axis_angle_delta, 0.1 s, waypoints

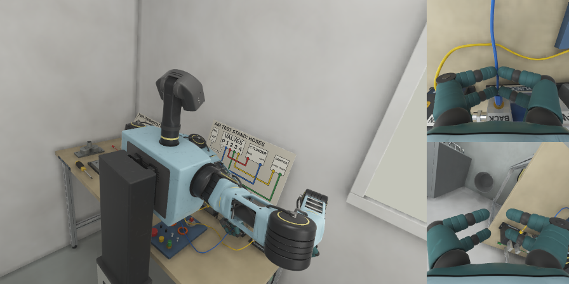R 270 -450 220, 0 0 -100, -50 87 0, 22, tips 19 -19 109, 19 19 109, -19 19 109, -19 -19 109. L 340 -153 47, 6 0 -100, 4 100 0, 0, tips 19 7 110, 19 -9 110, -19 -7 110, -19 8 110. Base. Camera -439 -581 856, 72 57 -39, 66 -73 15

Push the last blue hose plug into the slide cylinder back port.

right position: 0.0 0.0 0.0; gripper: 2.2; thumb: 0.0 -0.1 0.0; index: 0.0 0.1 0.0; middle: 0.0 0.0 0.0; ring: 0.0 0.0 0.0
left position: 0.3 0.0 0.0; rotation: -0.25 0.97 0.03 0.9; thumb: 0.0 -0.6 -0.5; index: 0.0 0.9 -0.6; middle: 0.0 0.9 -0.7; ring: 0.0 -0.9 -0.6
base: -0.1 0.0 0.0
